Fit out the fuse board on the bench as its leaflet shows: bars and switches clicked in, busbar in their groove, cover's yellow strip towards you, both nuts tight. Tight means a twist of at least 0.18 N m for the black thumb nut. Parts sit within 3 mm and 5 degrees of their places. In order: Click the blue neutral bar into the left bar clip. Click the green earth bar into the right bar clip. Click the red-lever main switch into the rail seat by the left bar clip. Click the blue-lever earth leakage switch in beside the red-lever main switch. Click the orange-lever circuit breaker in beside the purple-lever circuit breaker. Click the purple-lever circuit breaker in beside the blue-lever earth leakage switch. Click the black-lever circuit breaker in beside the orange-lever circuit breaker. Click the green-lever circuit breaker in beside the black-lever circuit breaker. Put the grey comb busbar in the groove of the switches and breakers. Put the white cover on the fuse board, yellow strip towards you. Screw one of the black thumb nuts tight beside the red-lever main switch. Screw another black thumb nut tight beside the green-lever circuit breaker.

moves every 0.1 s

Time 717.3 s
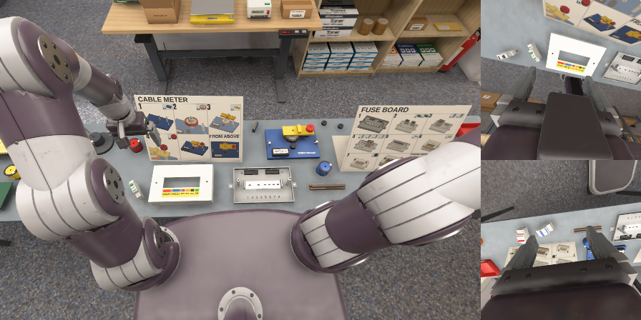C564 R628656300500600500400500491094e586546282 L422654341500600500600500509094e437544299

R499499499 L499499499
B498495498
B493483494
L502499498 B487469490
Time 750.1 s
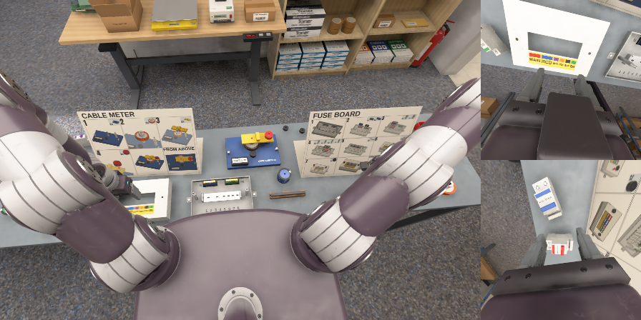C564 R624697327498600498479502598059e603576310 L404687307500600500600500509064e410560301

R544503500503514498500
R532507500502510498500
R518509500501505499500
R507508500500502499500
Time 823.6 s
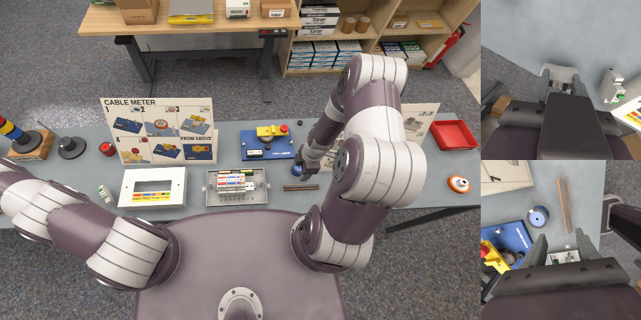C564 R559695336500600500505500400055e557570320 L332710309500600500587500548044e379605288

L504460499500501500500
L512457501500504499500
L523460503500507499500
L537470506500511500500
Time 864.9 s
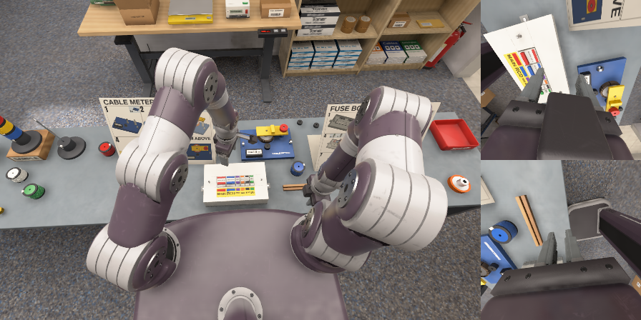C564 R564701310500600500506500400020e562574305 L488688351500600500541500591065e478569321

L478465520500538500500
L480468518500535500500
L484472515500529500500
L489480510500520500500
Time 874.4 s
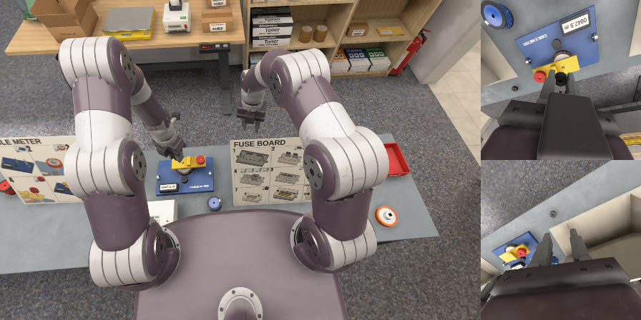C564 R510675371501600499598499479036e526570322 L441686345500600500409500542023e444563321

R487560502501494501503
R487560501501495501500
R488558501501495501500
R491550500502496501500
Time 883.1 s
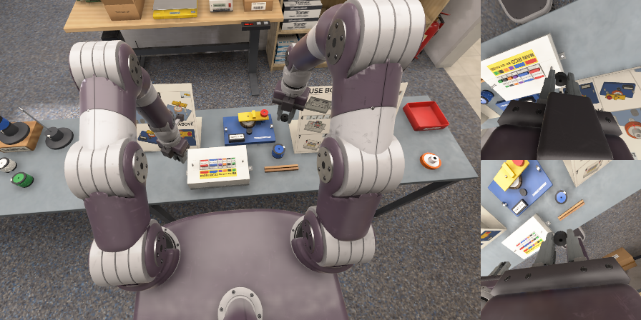C564 R536651363500600500594500467025e541545313 L444689346500600500408500540023e446566322

R474531487500491500500 L515516500
R466540485501488500500 L515519500501498500500
R460547484501487501500 L514519499501498500500
R460549484501486501500 L508516499
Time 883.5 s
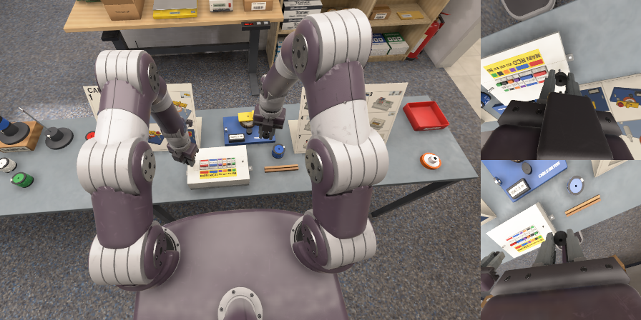C564 R521669357501600500599499484025e532552319 L451698346500600500407500537023e451572326

R462547485501486501500 L502511500
R464547485500487501500
R468546487500489501500 L500500499
R476541491501492501500
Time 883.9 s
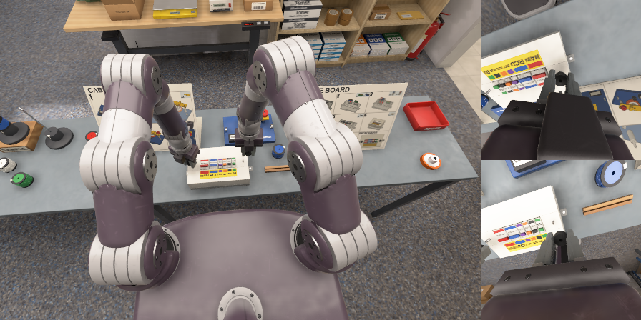C564 R507690351501600499600499502025e519567325 L451700346500600500407500537023e451575327

R484535495501495501500
R491524498501497501500
R497514499
R500506499
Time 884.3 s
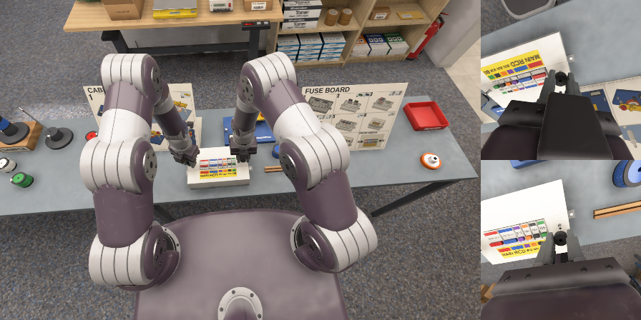C564 R503699351501600500600499506025e514577328 L451700346500600500407500537023e451575327

hold
hold
hold
R500500501 L501500500
R500501503 L501501502
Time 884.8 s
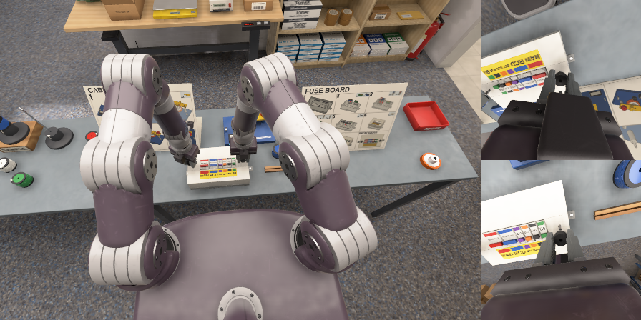C564 R503700351500600500600500506025e514577329 L451700346500600500407500537023e451575327

R500502504 L502502503
R500503504500500501500 L502502503
R500503504 L502502503
R500502503 L501502502
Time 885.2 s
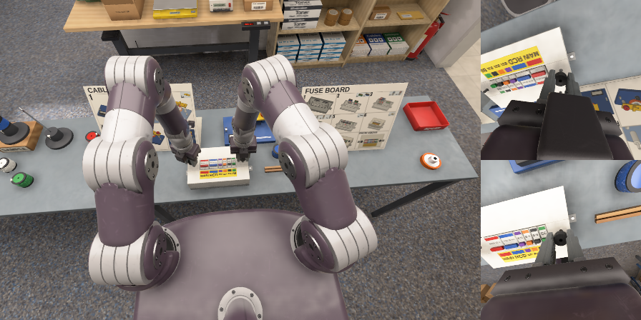C564 R503702353500600500600500506025e514579330 L451701348500600500407500537023e452577328

R501502500 L501502500
R501502499 L500502499
R501503499 L500503499
R501504499 L500504499
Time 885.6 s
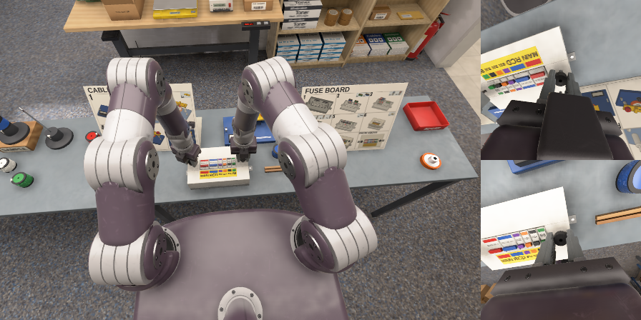C564 R503703354500600500600500506025e514580330 L451703348500600500407500537023e452578328

R500504498 L501505499
R500499499 L500498499
L500497500
hold
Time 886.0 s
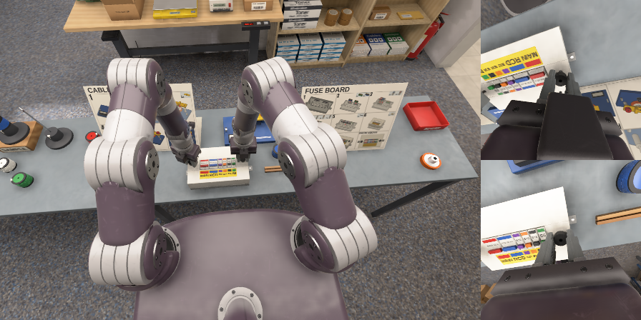C564 R503703353500600500600500506025e514581330 L451703348500600500407500537023e452578328

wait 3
R501499498
L501501499
L501503499
L501505499
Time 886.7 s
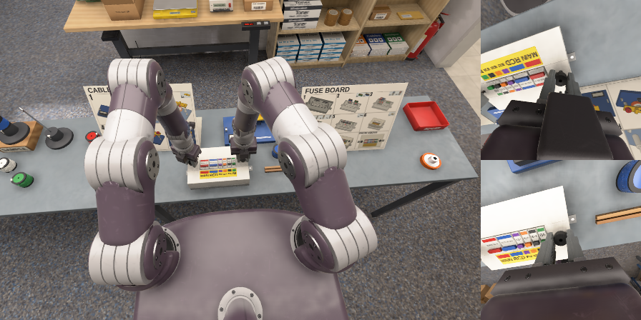C564 R503703353500600500600500506025e514581330 L451703349500600500407500537023e452579329

L500499499
hold
L501497500
hold
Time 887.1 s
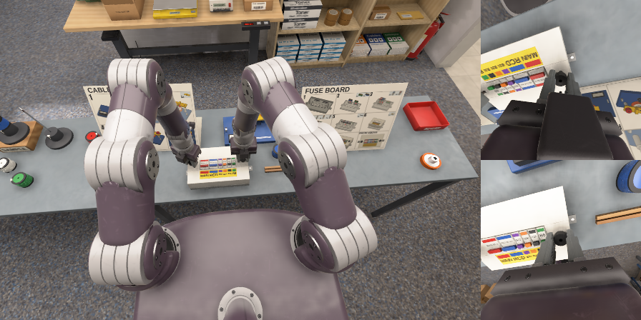C564 R503703353500600500600500506025e514581330 L451703348500600500407500537023e452579328

hold
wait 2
L500500499
L500501499
L500502499500499500500
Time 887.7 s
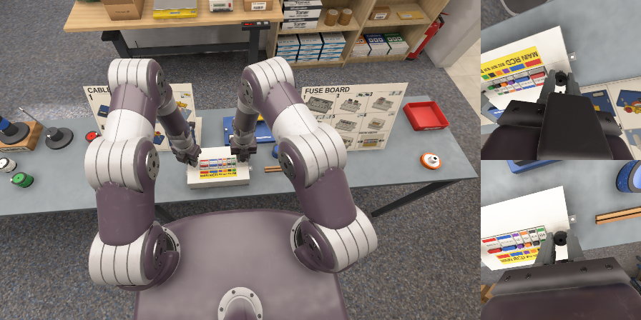C564 R503703353500600500600500506025e514581330 L451703349500600500407500537023e452579329

hold
hold
hold
L501503498
L500502498
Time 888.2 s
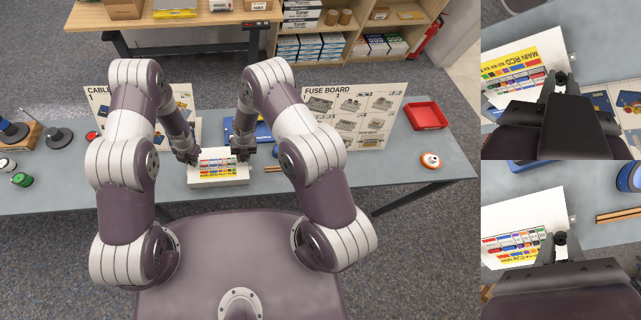C564 R503703353500600500600500506025e514581331 L451703349500600500407500537023e452579329

L499502499
hold
L501502500
hold
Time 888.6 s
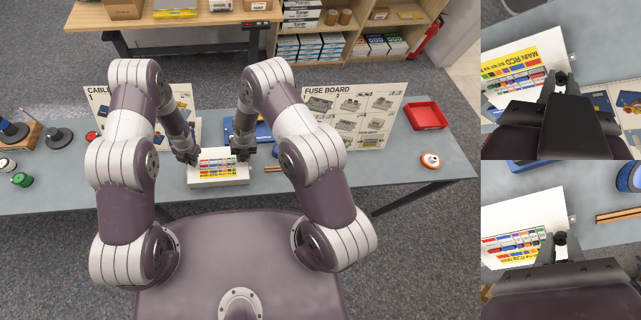C564 R503703353500600500600500506025e514581330 L451703349500600500407500537023e451579329

L501502499
hold
L501502498
L502502497
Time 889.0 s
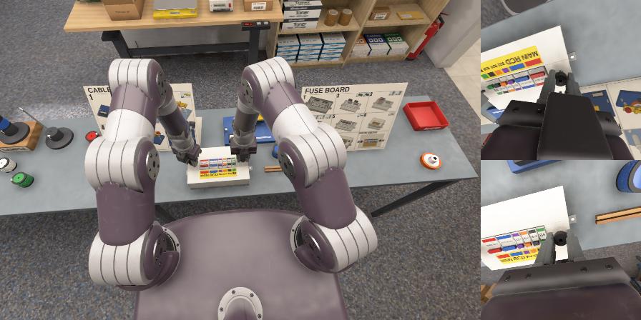C564 R503703353500600500600500506025e514581330 L452703349500600500407500537023e452579329

L501502497
L500502496
hold
L499502496
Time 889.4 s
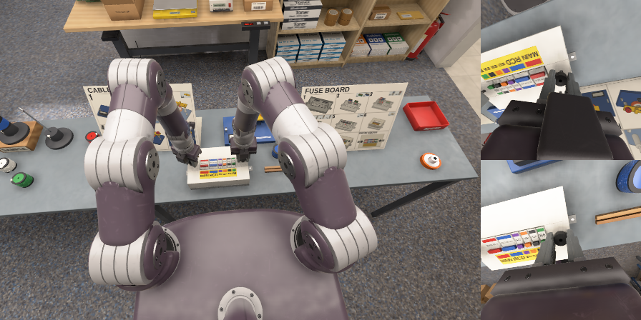C564 R503703353500600500600500506025e514581330 L452703348500600501407500537023e452579328

L498502496
L497502497
L500501499
L501501499
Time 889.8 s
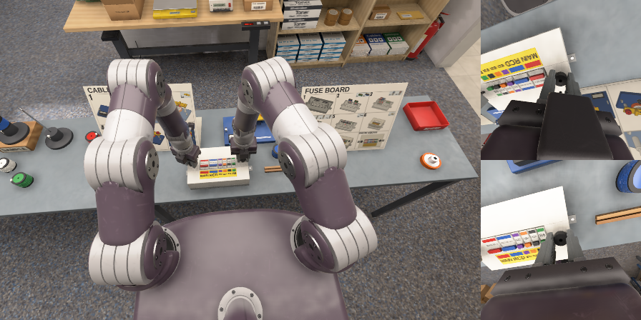C564 R503703353500600500600500506025e514581330 L451704348500600500407500537023e451579329

hold
L501500499500500499500
L501501499
L500502500
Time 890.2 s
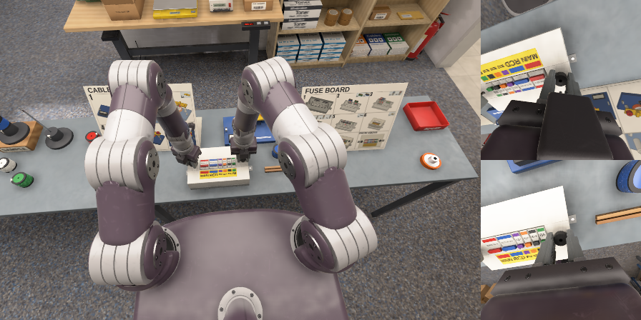C564 R503703353500600500600500506025e514581330 L451704348501600500407501537023e451580329

L500502499
L500502499
L501502499
L501502499
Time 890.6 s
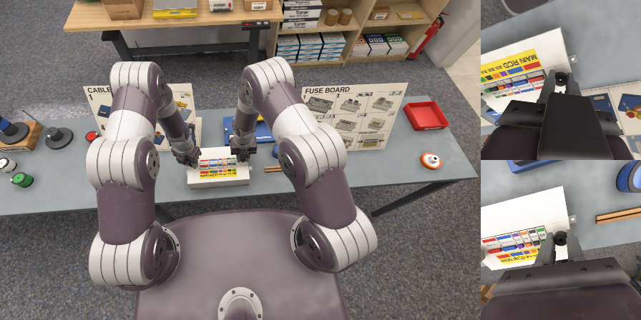C564 R503703353500600500600500506025e514581330 L451706348501600500407501537024e451581329

L500502499
L500503499
hold
hold
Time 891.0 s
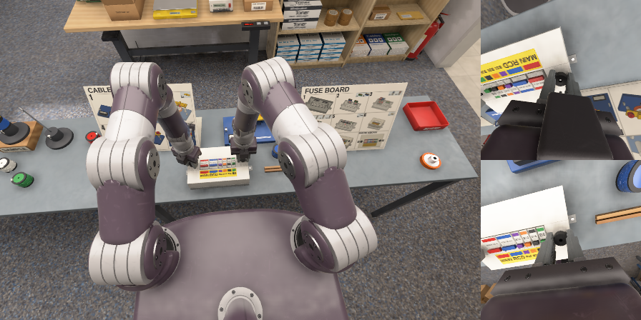C564 R503703353500600500600500506025e514581331 L451706348501600500407501537023e451581330

hold
L500503499500500501500
L500502499
hold
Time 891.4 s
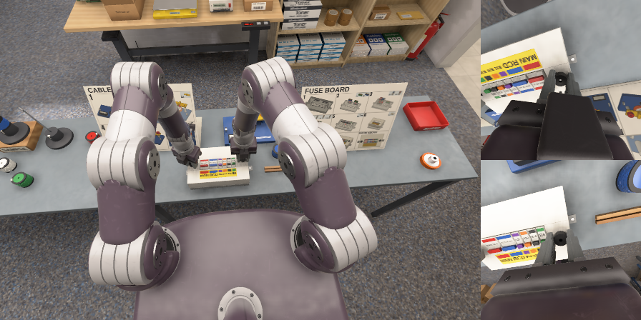C564 R503703353500600500600500506025e514581331 L451706348500600500407500537023e451581330

L500499499
hold
hold
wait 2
R500501499
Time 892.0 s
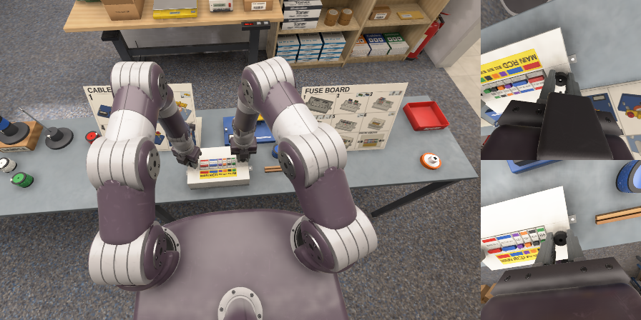C564 R503703353500600500600500506025e514581330 L451706348500600500407500537023e451581329

R500503499
R500505499
R500507500
R500498500
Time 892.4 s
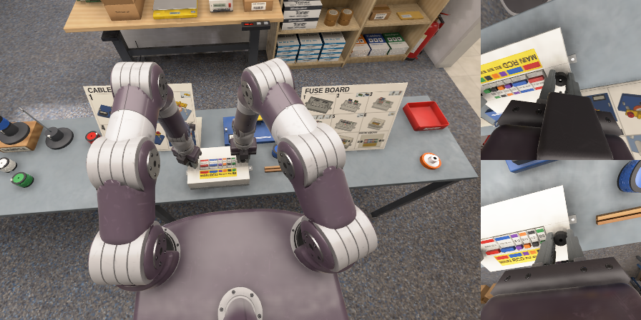C564 R503704353500600500600500506025e514582331 L451706348500600500407500537023e451581330

hold
hold
hold
hold
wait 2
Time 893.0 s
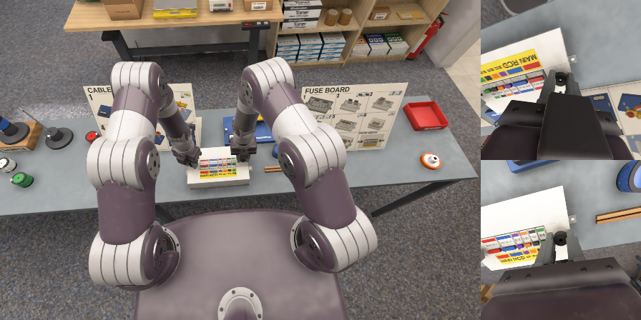C564 R503703353500600500600500506025e514581330 L451706348500600500407500537023e451581329

R500501500
R500502500
R500503500
R500503500
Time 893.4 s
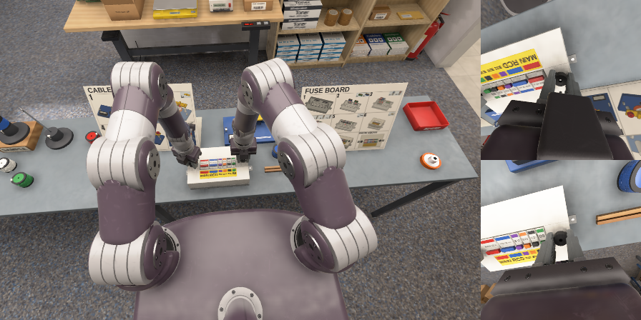C564 R503704353500600500600500506025e514582331 L451706348500600500407500537023e451581330

hold
hold
R500501500
hold
R500501500
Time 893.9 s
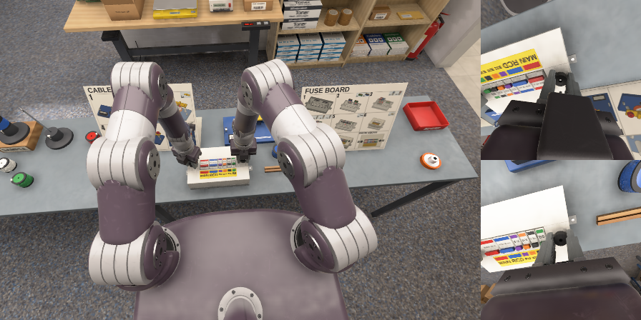C564 R503705353500600500600500506025e514582331 L451706348500600500407500537023e451581330

R500501500
R500502500
hold
hold
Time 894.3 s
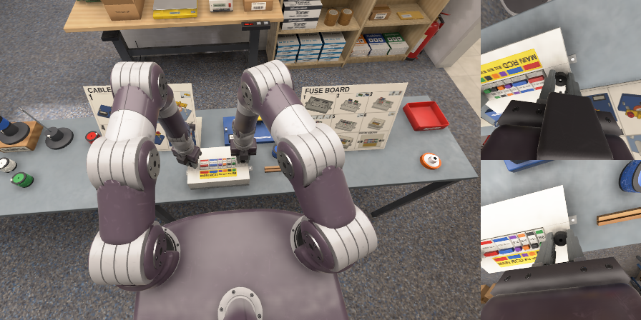C564 R503706353500600499600500506025e514583331 L451706348500600500407500537023e451581330

R500500500
R500501500
R500502500
hold
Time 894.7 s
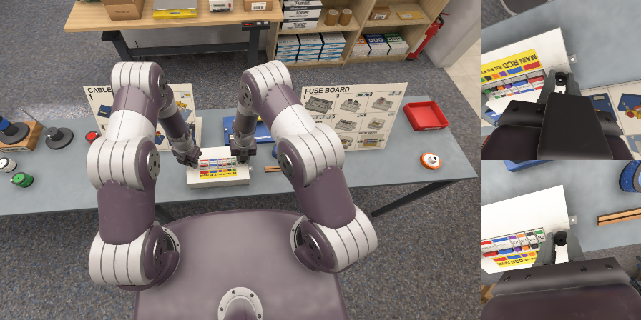C564 R503706353500600500600500506025e514583331 L451706348500600500407500537023e451581330

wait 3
R501502499
hold
R501502498
hold
R501502499
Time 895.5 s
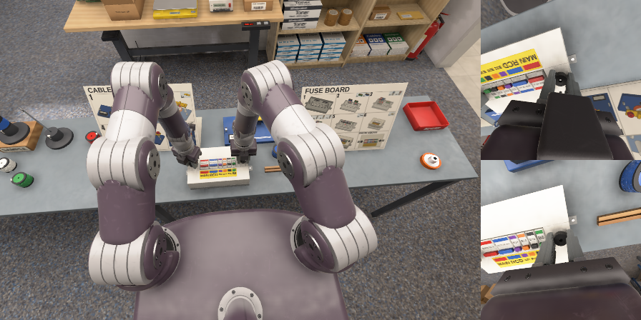C564 R503706353500600500600500506025e514583331 L451706348500600500407500537023e452581330

R501502498
R500502498
R500502499
R501502500
hold
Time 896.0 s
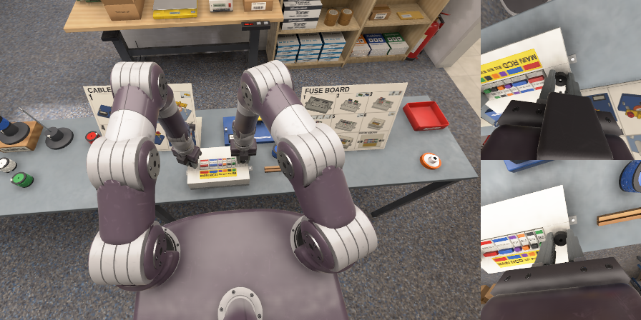C564 R503706353500600500600500506025e514583331 L451706348500600500407500537023e451581330

R501503499
R502502499
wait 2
R502502498
R502502497
hold
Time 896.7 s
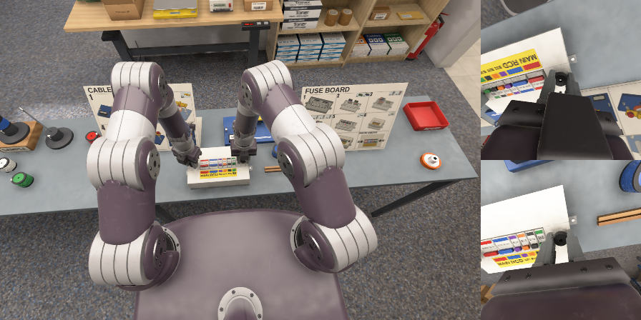C564 R503706353499600500600501506025e514583331 L451706348500600500407500537023e452581330

R501503497
R500503497
hold
R499502497
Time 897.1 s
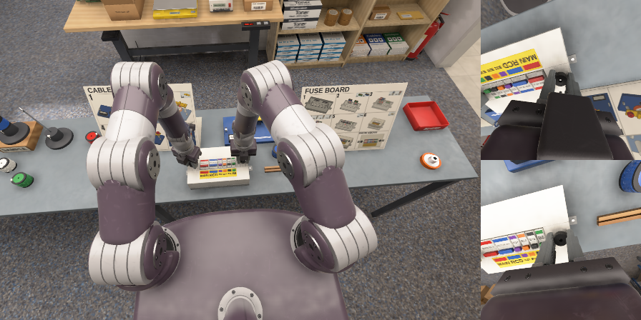C564 R503706353500600500600500506025e514583331 L451706348500600500407500537023e451581330

hold
R498502499
hold
hold
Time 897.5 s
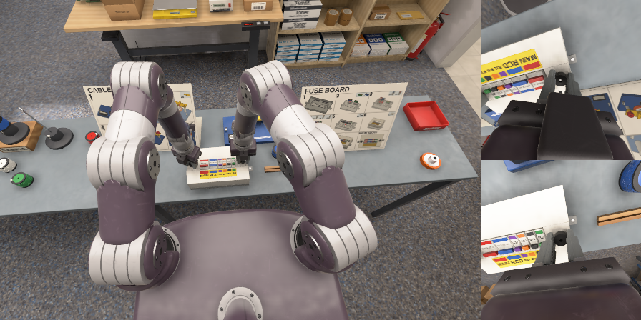C564 R503706353500600500600500506025e513583331 L451706348500600500407500537023e451581330

R499502500
R499502501
R499502502
hold
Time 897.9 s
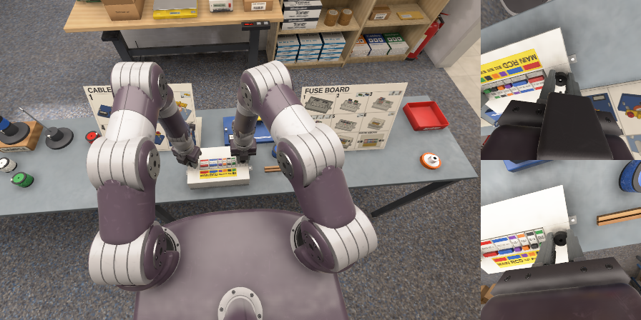C564 R503706353500600500600500506025e514583331 L451706348500600500407500537023e451581330

R501502502
hold
R502502502
R503502502
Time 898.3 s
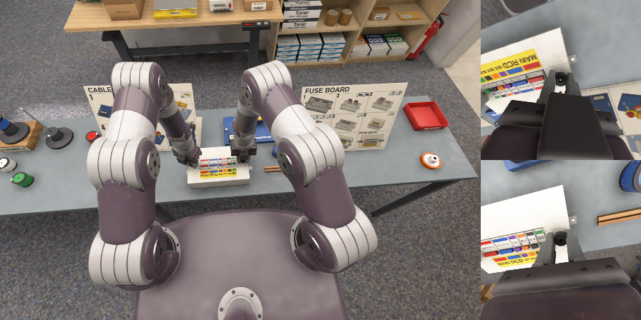C564 R503706354500600499600500506025e514583332 L452706349500600500407500537023e452581330

hold
R503502500
R502502499
R500502497
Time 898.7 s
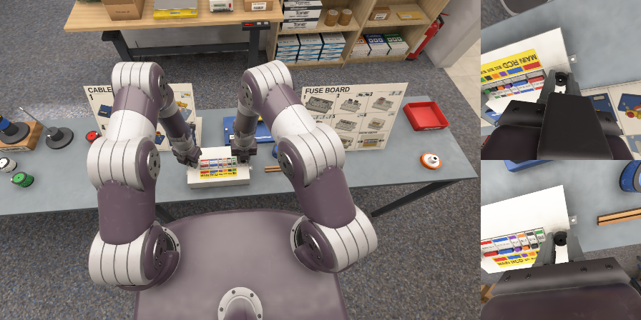C564 R504706353499600500600501506025e514583331 L452706348500600500407500537023e452581330

R499502496
hold
hold
hold
R501502497
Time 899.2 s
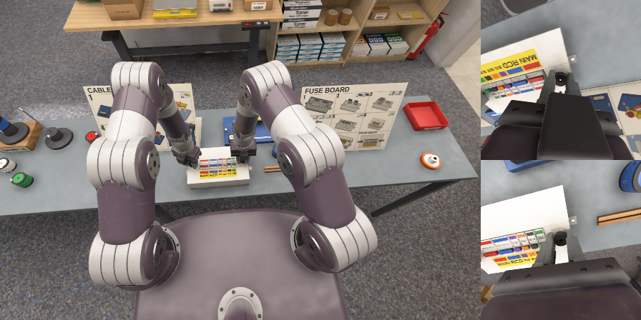C564 R503706353500600500600500506025e514583331 L451706348500600500407500537023e451581329

hold
R500503495
R499502495
hold
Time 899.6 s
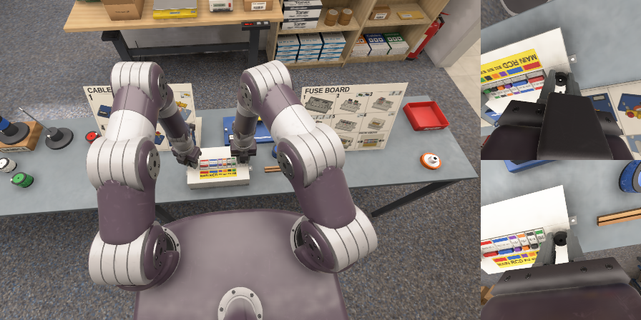C564 R503706353500600501600500506025e514583331 L451706348500600500407500537023e451581329

R499503493
R498503493
R500499499500500500500
hold
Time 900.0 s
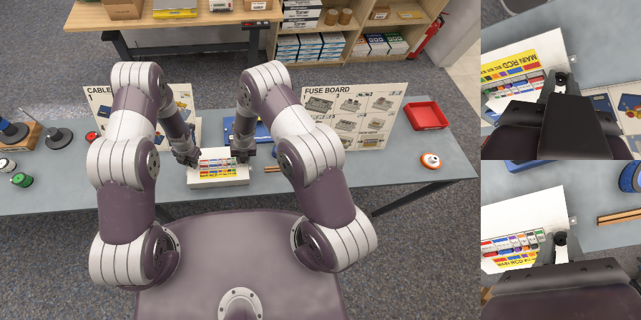C564 R503706353500600501600500506025e513583330 L451706348500600500407500537023e451581329

hold
hold
hold
R500499499500522500500 L500499499500522500500
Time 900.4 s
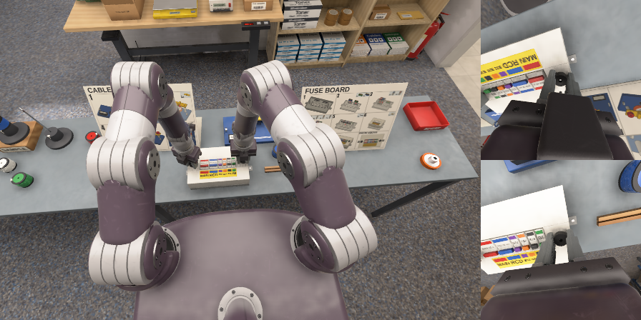C564 R503706353500600501600500506025e514583330 L451706348500600500407500537023e451581329

R500500499500544501500 L499500499500544500500
R500500499500552501500 L500500499500552500500
R500500499500552501500 L500500499500552500500
R500500499500553501500 L500500498500553500500
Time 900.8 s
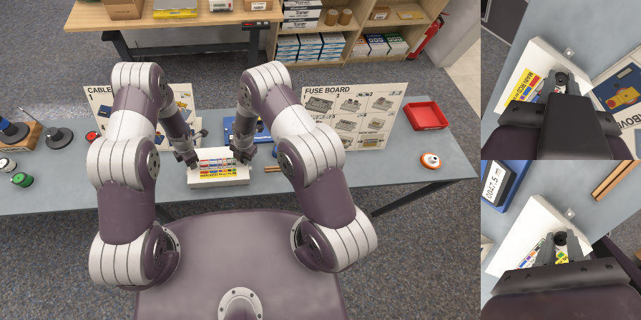C564 R503706353500600501579501438025e514583331 L451706348500600500454500589023e452581329

R500500498500553501500 L500500498500553500500
R500500499500553501500 L500500498500553500500
R500500499500553501500 L501500498500553500500
R500500499500553501500 L500500498500553500500
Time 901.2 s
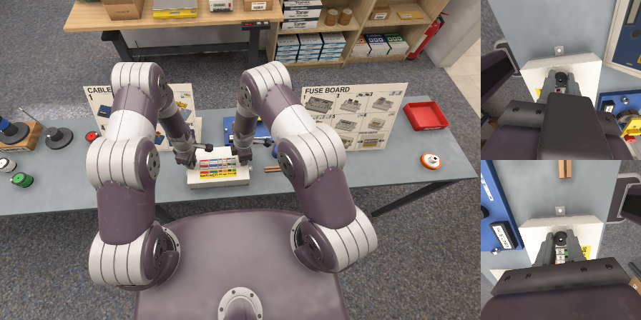C564 R503706353500600501511501401025e514583330 L451706348500600500532500595023e452581329

R500500499500553501500 L500500498499552500500
R500499499501553501500 L500500497499553500500
R500499499501553501500 L500499497500553500500
R500499499500553501500 L500499497499553500500
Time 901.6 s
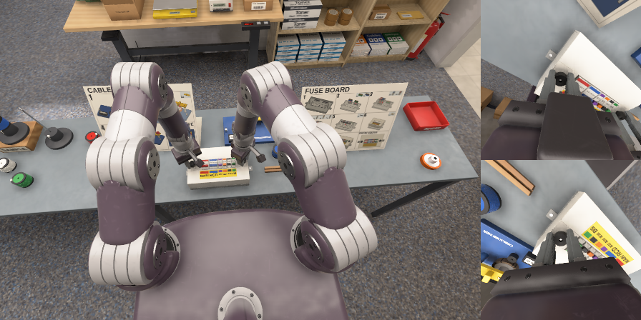C564 R503706353500600501444501417025e514583330 L451706348500600500585500552023e451581329

R500499499500552501500 L500499496499552500500
R500499499500552501500 L500500496500552500500
R500500499500553501500 L500500496499553500500
R500500499500553501500 L500500496499553500500
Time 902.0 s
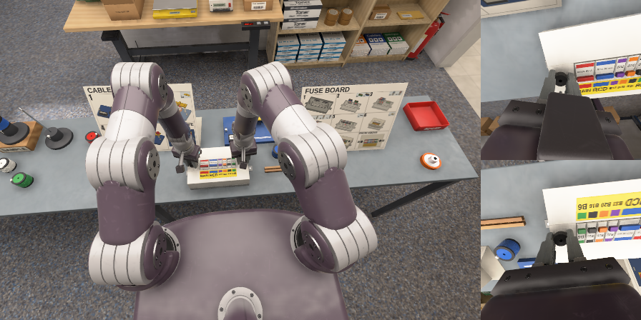C564 R503706353500600501400500491025e514583330 L452706348500600500594500466023e452581329

R500500499500553501500 L499500496499553500500
R500500499500553501500 L499500496499553501500
R500500499500553501500 L499500496499553501500
R500500499501552501500 L499500497499552500500
